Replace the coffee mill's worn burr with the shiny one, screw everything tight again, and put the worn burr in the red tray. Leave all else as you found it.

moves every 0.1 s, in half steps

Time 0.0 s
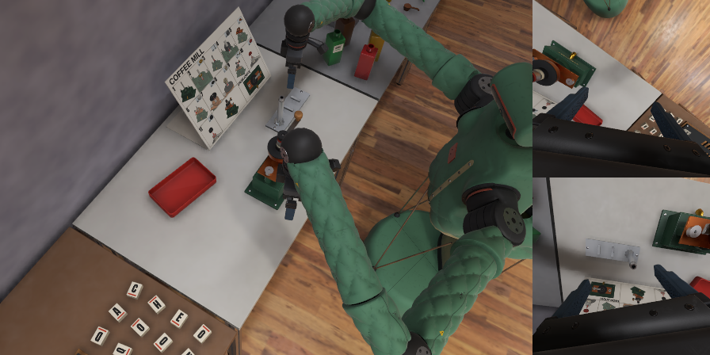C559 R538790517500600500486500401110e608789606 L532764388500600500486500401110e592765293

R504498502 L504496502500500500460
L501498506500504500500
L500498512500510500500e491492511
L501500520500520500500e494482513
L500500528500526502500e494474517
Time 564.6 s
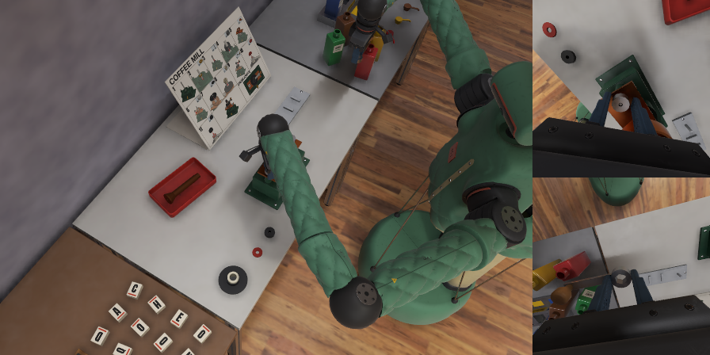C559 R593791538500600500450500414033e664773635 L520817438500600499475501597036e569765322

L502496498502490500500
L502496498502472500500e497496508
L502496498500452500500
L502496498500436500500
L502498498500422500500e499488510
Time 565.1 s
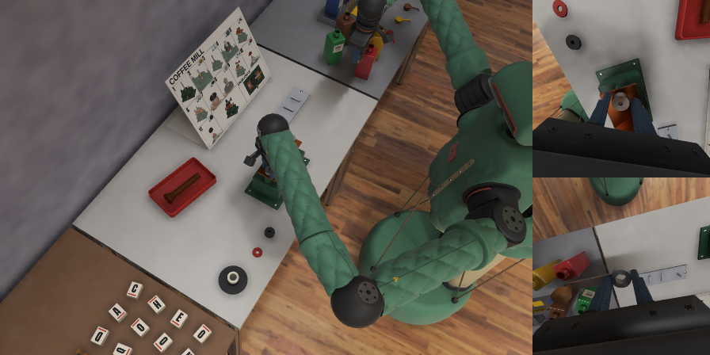C559 R593791538500600500450500414033e664774635 L520816438500600500445500584036e570763322

L502498496500414500500
L502496496500412500500e501484510
L501498496500412500500
L500496498500414502500e498484512
L502498498500420500500
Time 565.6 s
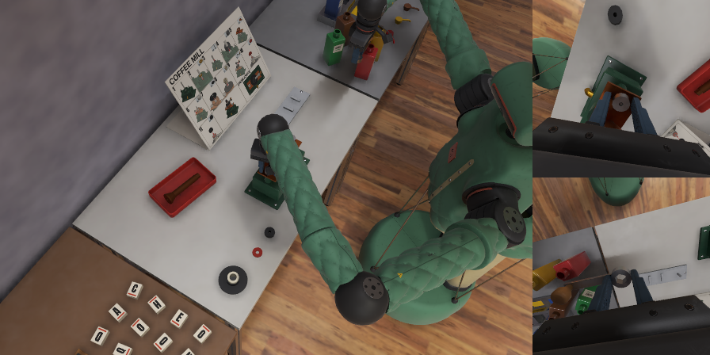C559 R593791538500600500450500414033e664774635 L520817438500600499402500518036e572758322

L502496498502430500500e499486510
L502498498502442500500
L502496498500462500500
L502498498500484500500
hold
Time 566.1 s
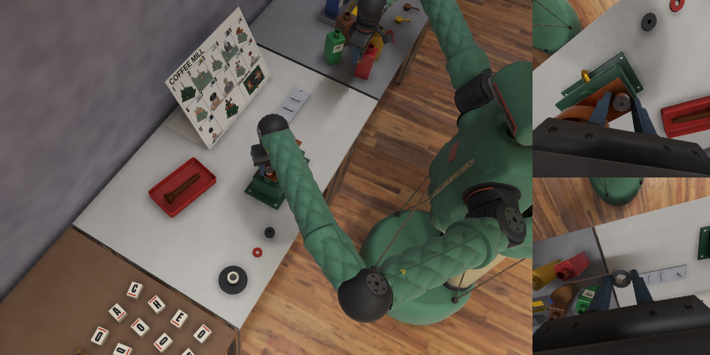C559 R593791538500600500450500414033e664773635 L520816438500600500403500475036e572755323

hold
hold
L502496498500500500464
hold
hold
L502498498
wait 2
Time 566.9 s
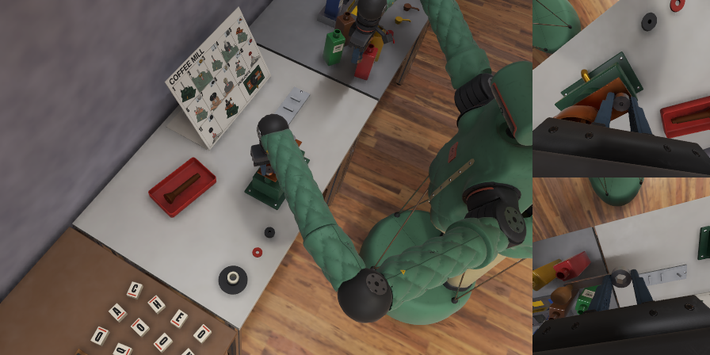C559 R593791538500600500450500414033e664773635 L520816438500600500403500474026e572755323

hold
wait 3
L502500498500510500500
L502500498500528500500
L502500498500548500500e491514507
L502500498500564500500
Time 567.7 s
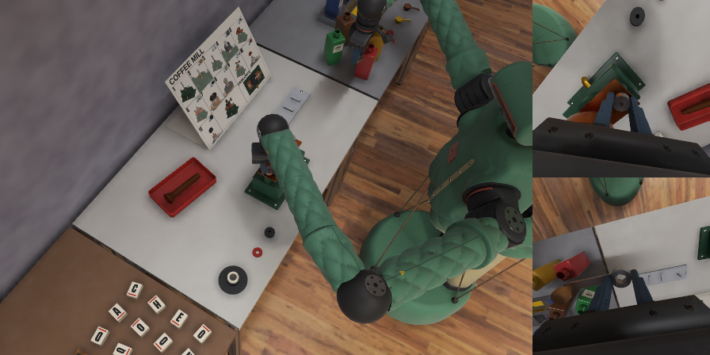C559 R593791538500600500450500414033e664773635 L520816438500600500400500499026e572756323

L502500498500576500500e489522507
L502500498500586500500
L502500498500590500500e487526504
L502500498500590500500
L502500498500586500500e487522506
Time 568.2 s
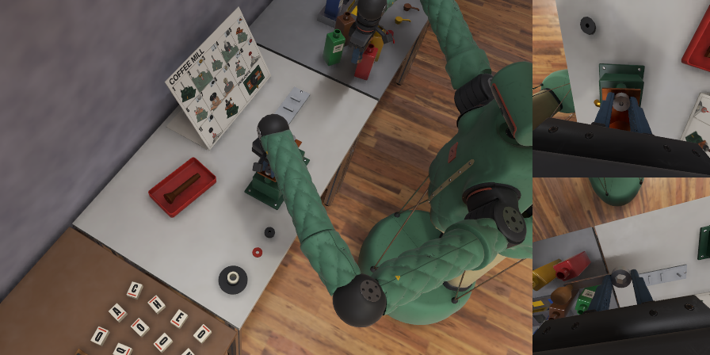C559 R593791538500600500450500414033e664774635 L520816438500600500424500565026e570761322

L500498498500582500500
L500498498500572500500
L500498498500558500500e491516507
L500498500500538500500
L500498500500518500500
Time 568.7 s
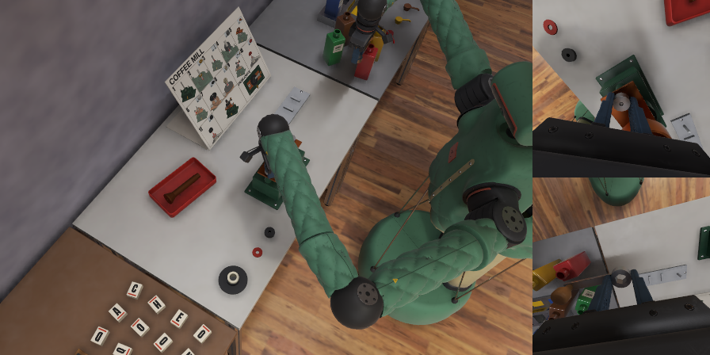C559 R593791538500600500450500414033e664774635 L520816438500600500474500596026e570764321

hold
hold
L500498500500500500515
L500498500500500500510
hold
hold
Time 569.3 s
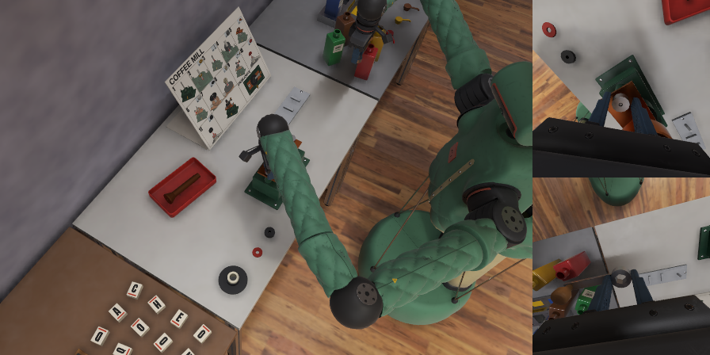C559 R593791538500600500450500414033e664774635 L520817438500600500475500597037e569765322

hold
hold
hold
hold
L502496496500496500500
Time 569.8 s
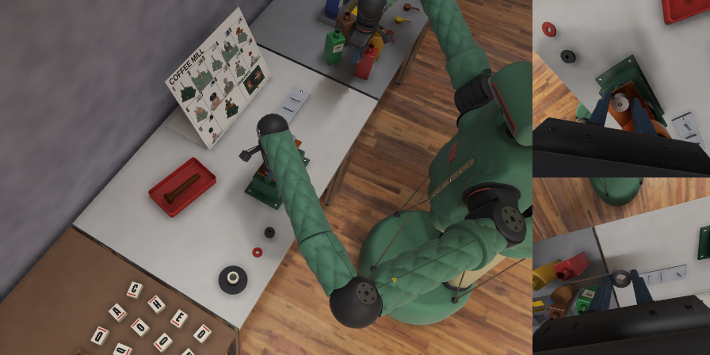C559 R593791538500600500450500414033e664773635 L520817438500600499474501597036e569765322

L502496496500480500500
L502498498502462502500
L502498498502444502500e499492508
L502498498500430500500
L502496498500420500500e498486512
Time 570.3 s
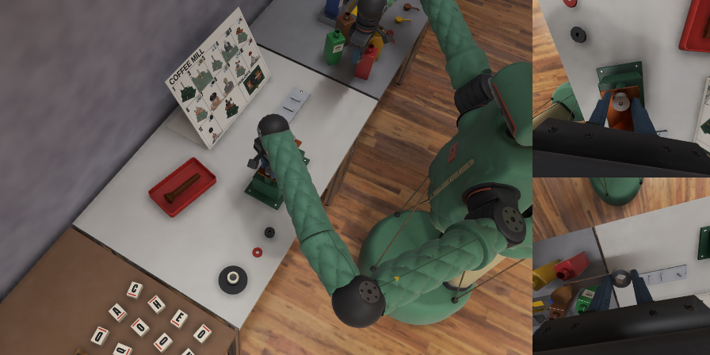C559 R593791538500600500450500414033e664774635 L520817438500600500433500575036e570762322

L502498498500414500500
L502496496500410500500e499484510
L501496496500412500500
L500496498502418500500e501484510
L502500498502422500500
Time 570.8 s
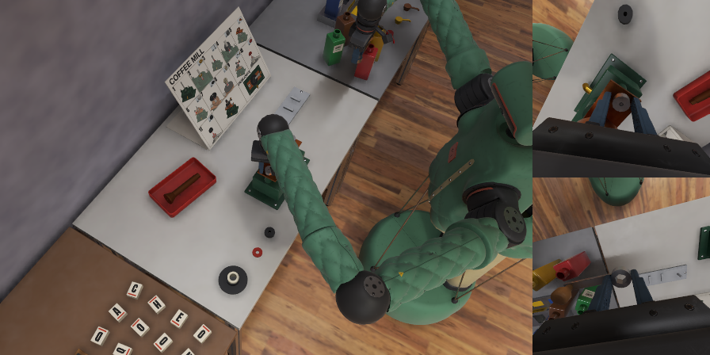C559 R593792538500600500450500414033e664774635 L520817438500600500400500504036e572757322

L502496498500436500500
L502498498500452500500
L502498498500474500500e495496509
L502498498500492500500
L502496498
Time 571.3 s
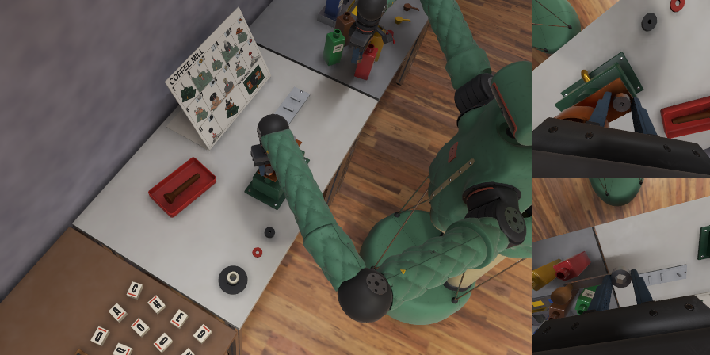C559 R593791538500600500450500414033e664773635 L520817438500600500403500474036e572755323

hold
L502496498500500500464
hold
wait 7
L502498498
L502498498500504500500
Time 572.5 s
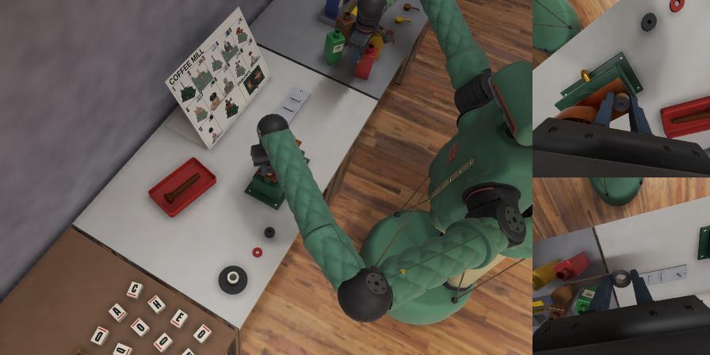C559 R593791538500600500450500414033e664773635 L520817438500600500403500474026e572755323

L502500498500518500500
L502500498500536500500
L502498498500556500500e491518507
L502498498500572500500
L502498498500582500500e487524504
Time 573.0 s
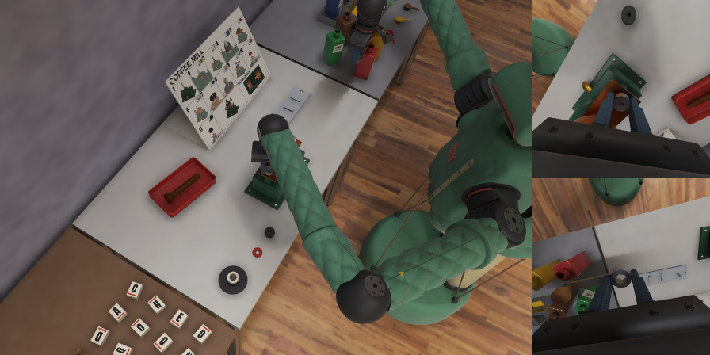C559 R593792538500600500450500414033e664774635 L520817438500600500401500514026e572758322

L502498498500586500500
L502498500500590500500e487522506
L502498500500590500500
L502498500500584500500e489522507
L500498498500578500500
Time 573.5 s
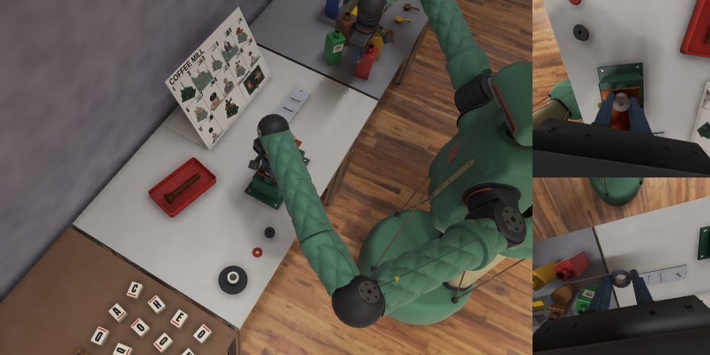C559 R593791538500600500450500414033e664774635 L520817438500600499441500581026e570762322

L500498498500564500500
L500498498500550500500e491514507
L500498500500528500500
hold
hold
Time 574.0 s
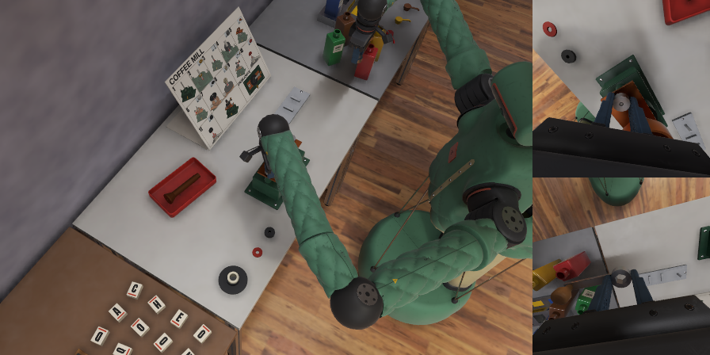C559 R593791538500600500450500414033e664774635 L520817438500600499474500597026e569765322

L500498500500500500514
L500498500500500500510
hold
hold
hold
hold
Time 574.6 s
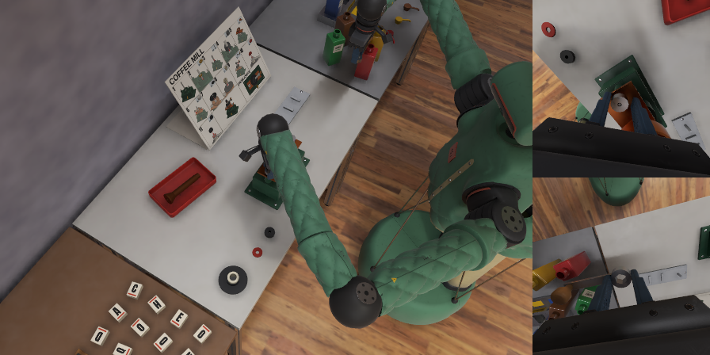C559 R593792538500600500450500414033e664774635 L520817438500600499475501597036e569765322

hold
hold
L502496496500498500500
L502496496500482500500
L502496498502462500500
L502498498502444500500e499492508
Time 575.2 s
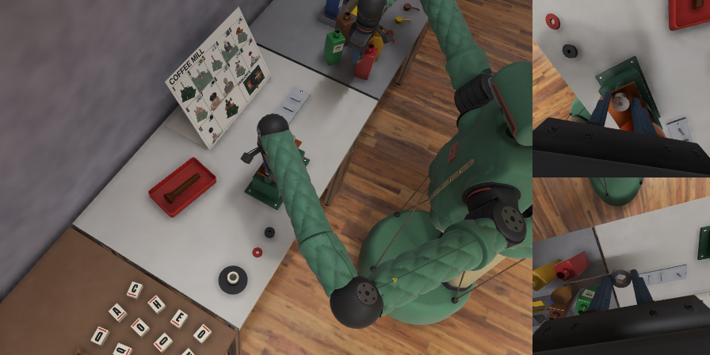C559 R593791538500600500450500414033e664774635 L520816438500600500461500592036e570764322

L502498498500430500500
L502496498500418500500
L500496498500412500500e499486510
L501498496500410500500
L502498498500410500500e501482510
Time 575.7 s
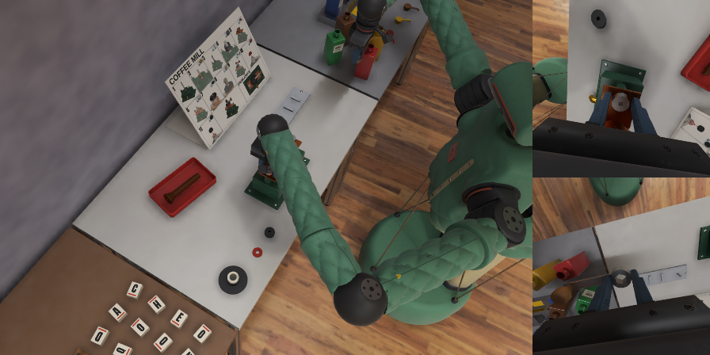C559 R593791538500600500450500414033e664774635 L520816438500600500409500541036e571760322

L502498498500416500500
L502496498500422500500e499484510
L502496498500436500500
L502498498500452500500
L502500498500474500500
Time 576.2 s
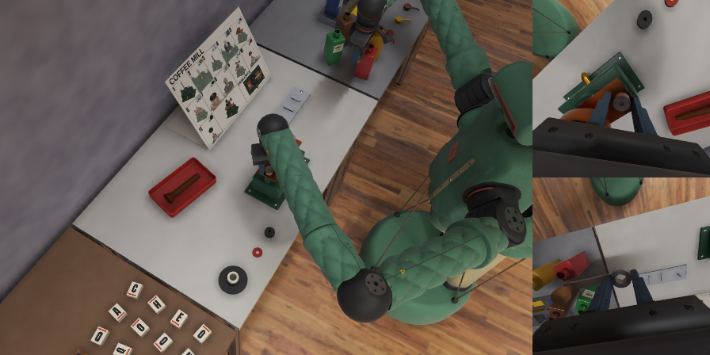C559 R593791538500600500450500414033e664773635 L520816438500600500402500482036e572755323

hold
hold
hold
L502496498500500500464
hold
hold
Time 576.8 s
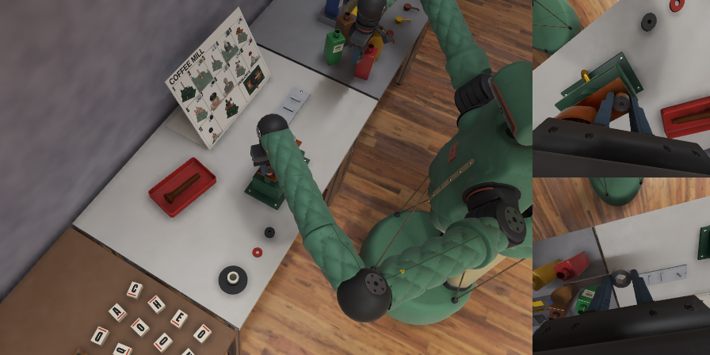C559 R593791538500600500450500414033e664773635 L520817438501600500403500475026e572755323

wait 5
L502498498
hold
L502498498502510500500
L502500498502528500500e493508505
L502500498500546500500
L502500498500564500500
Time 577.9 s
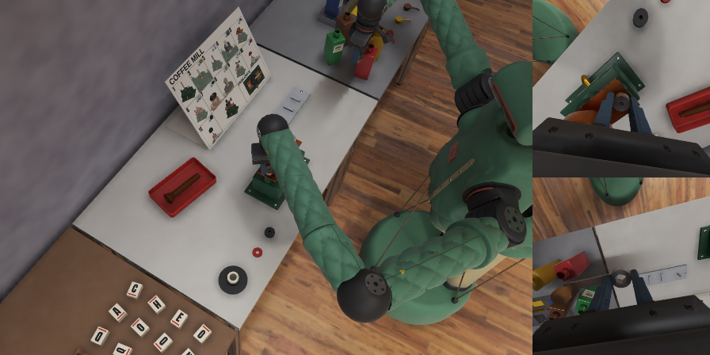C559 R593791538500600500450500414033e664773635 L520817438500600499400500494026e572756323

L502500498502576500500e490526503
L502500498502584500500
L502498498500590500500e489526505
L502498498500590500500
L502498498500588500500e489524505
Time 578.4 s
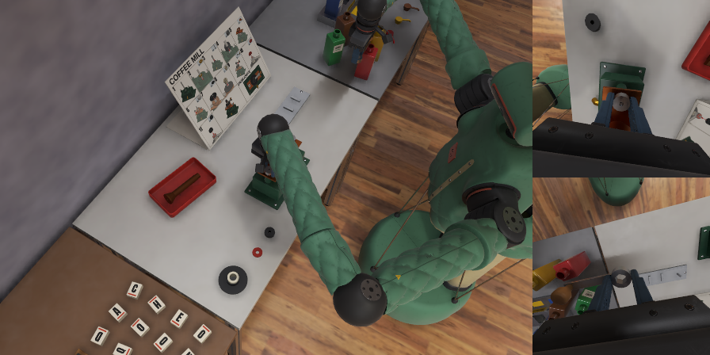C559 R593791538500600500450500414033e664774635 L520817438500600499424501565026e570761322

L502498498500582500500
L500498498500572500500e489518505
L500498498500556500500
L500498498500538500500
L500498500500518500500
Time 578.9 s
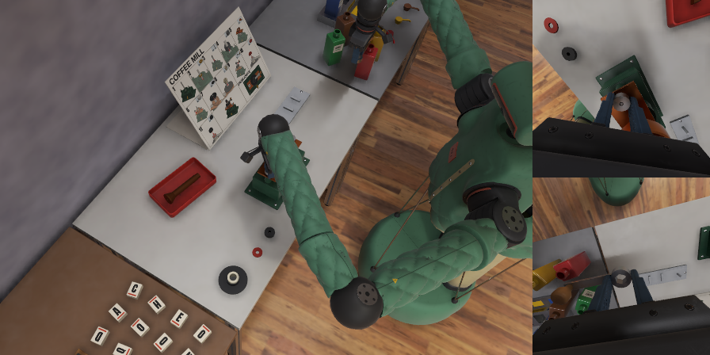C559 R593791538500600500450500414033e664773635 L520817438500600499472501596026e569765321

hold
hold
L500498500500500500515
L500498500500500500510
hold
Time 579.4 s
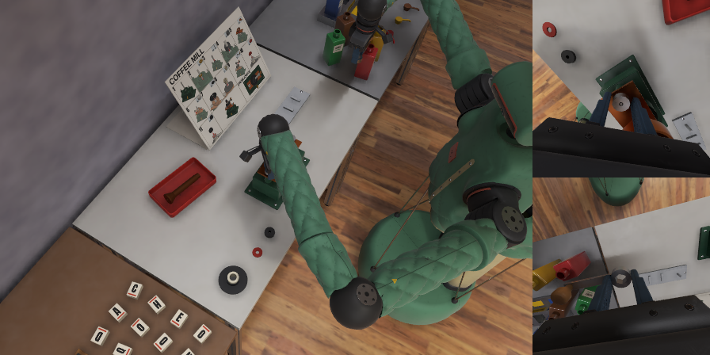C559 R593791538500600500450500414033e664774635 L520817438500600499475501597036e569765322

hold
hold
hold
hold
hold
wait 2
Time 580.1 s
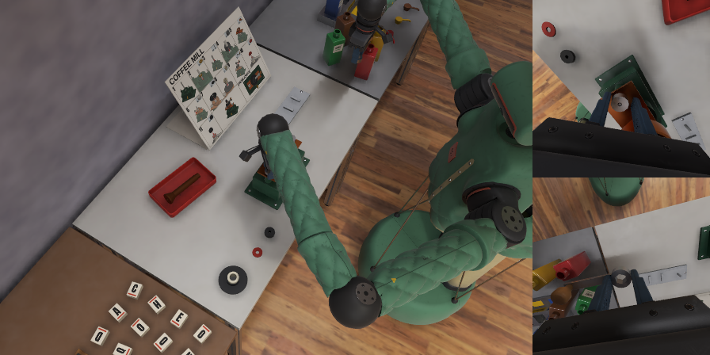C559 R593791538500600500450500414033e664773635 L520817438500600499474501597036e569765322

L502496496502496500500
L502496496502482500500
L502496496500464500500e497494508
L502496496500444500500
L502496498500428500500e499488510
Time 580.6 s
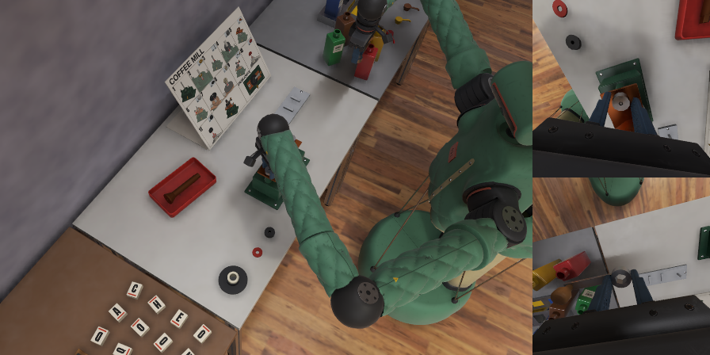C559 R593791538500600500450500414033e664773635 L520816438500600500451500587036e570763322

L500498498500418500500
L500496498500414500500e498486512
L502498498500412500500
L502498498500412500500e501484510
L502498498500418500500
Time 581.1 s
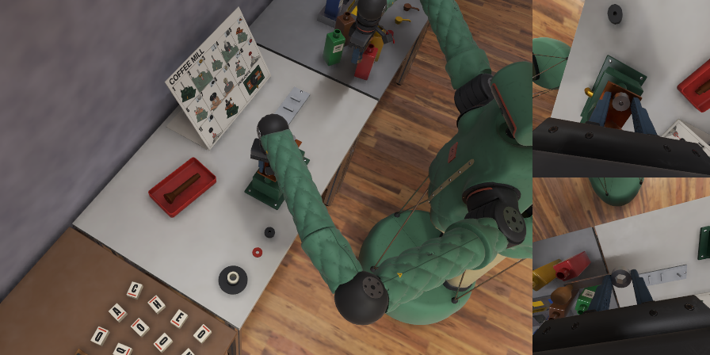C559 R593791538500600500450500414033e664774635 L520817438500600500402500518036e571758322

L502496496500422500500e501486510
L502496498500436500500
L502498498500454500500
L502498498500474500500
hold
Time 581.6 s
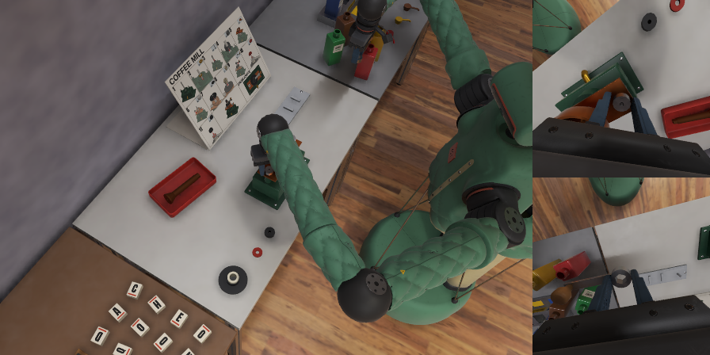C559 R593791538500600500450500414033e664774635 L520817438501600500403500474036e572755323

hold
hold
L502496498502500502464
hold
L502496498500500500500
hold
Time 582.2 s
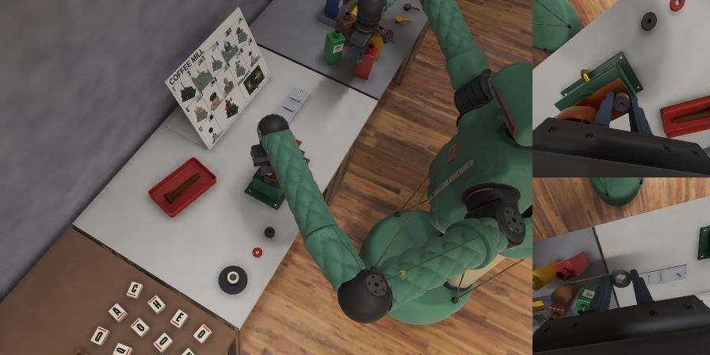C559 R593791538500600500450500414033e664774635 L520817438500600500403500474026e572755323

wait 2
L502498498
hold
L502500498500510500500
L502500498500528500500e491508509
L502500498500548500500
L502500498500564500500e487518506
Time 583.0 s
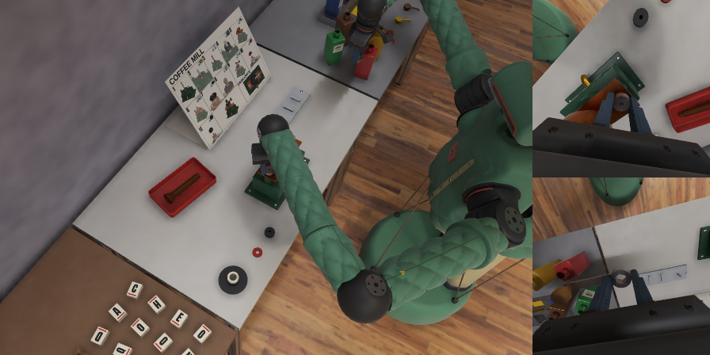C559 R593791538500600500450500414033e664774635 L520817438500600500400500493026e572756322

L502500498500576500500
L502500498500584500500e487524506
L502500498500588500500
L500500498500590500500e487526506
L500500498500588500500
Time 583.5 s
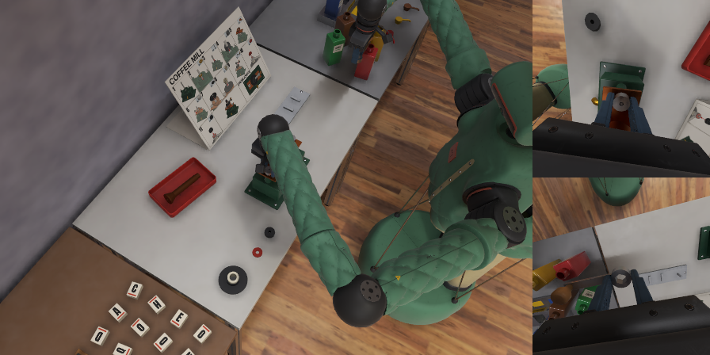C559 R593791538500600500450500414033e664773635 L520817438500600500424500565026e570761322

L500500498500584500500e489522509
L500500498500572500500
L500500500500556500500
L500500500500538500500
L500500500500518500500
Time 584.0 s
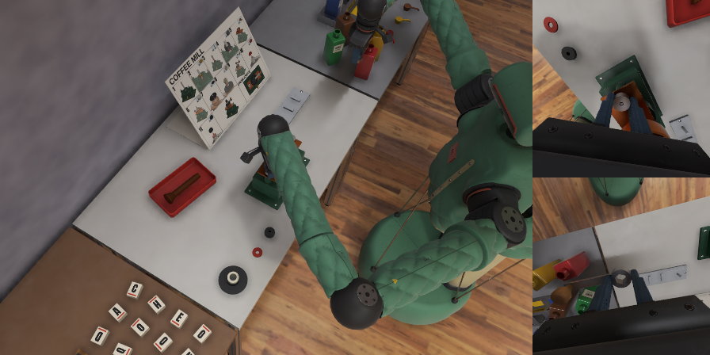C559 R593791538500600500450500414033e664774635 L520817438500600500470500595026e569765321

hold
hold
L500500500500500500515
L500500500500500500510
hold
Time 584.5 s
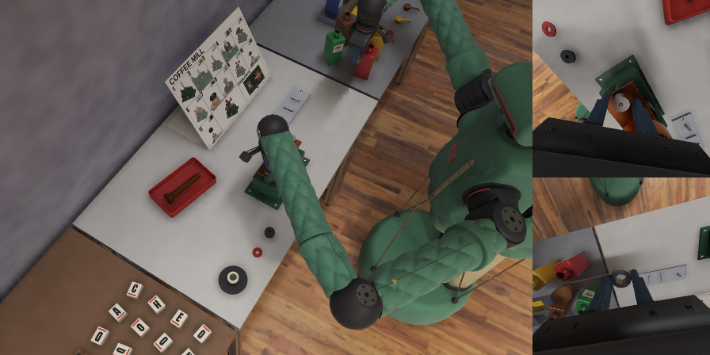C559 R593791538500600500450500414033e664774635 L520817438500600500474500597041e569766322

hold
hold
hold
hold
L502496496
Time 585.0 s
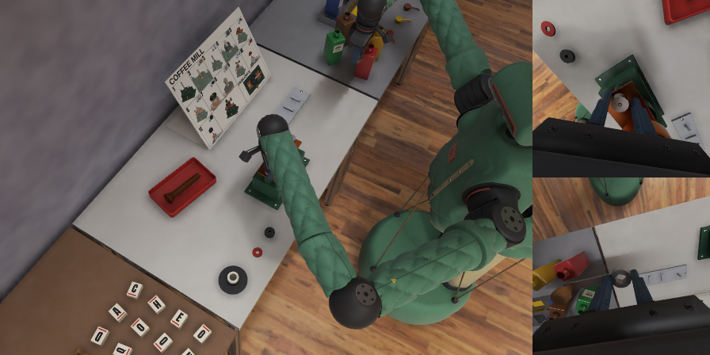C559 R593791538500600500450500414033e664774635 L520817438500600500474500597036e569766322

L502494496500498500500
L502496496500482500500e497494508
L502498498500462500500
L502496498500444502500
L500498498500430500500e499490508
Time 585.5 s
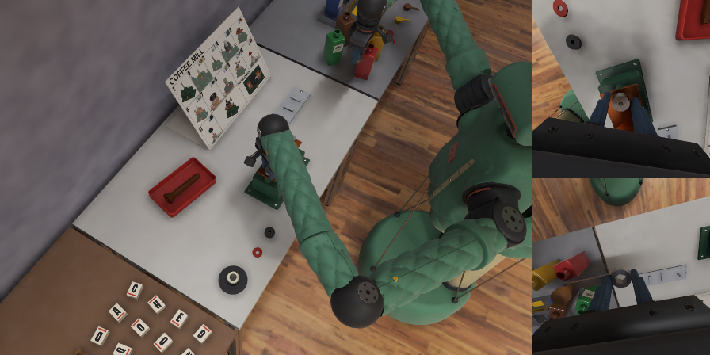C559 R593791538500600500450500414033e664774635 L520817438500600499451501587036e570764322

L500496498502420500500
L502496498500414500500e499486510
L502498496500412500500
L502496498500410500500e499484510
L502498498500414500500
